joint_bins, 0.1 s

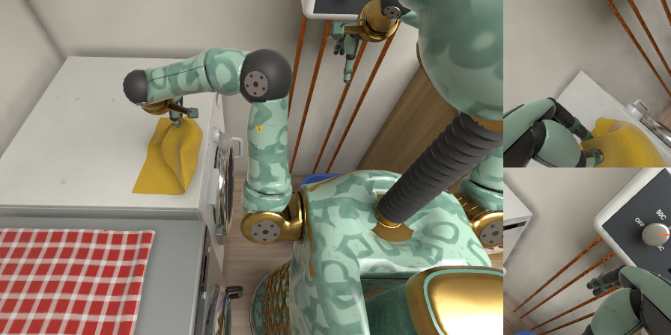R joints 148 3 75 68 114 86 -118, 395 18 1092, 0 0 -100, 100 0 0, 81, tips 13 -10 103, 18 89 104, 3 90 105. L joints 155 -3 -69 109 -113 63 84, 327 387 974, 0 3 -100, -100 0 0, 0, tips 12 -30 104, 14 -43 104, 5 -38 53. Torso joints 573. Camera -115 217 1439, 56 -1 -83, 1 -100 2

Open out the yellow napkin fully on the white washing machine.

128 128 128 128 128 128 128 255 128 128 128 128 128 128 128 128 128 129 120 130 136 130 128 130 0 128 128 128 128 128 128 128 128 128 128
